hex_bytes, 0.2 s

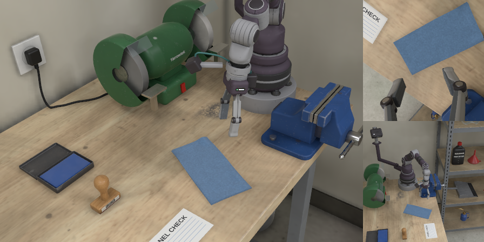R 64 514 706, -15 99 -4, -23 1 97, 52. Camera 1564, -3 58 81, 100 6 0

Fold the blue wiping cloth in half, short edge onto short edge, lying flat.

7D37808FF7FC86178B8C4
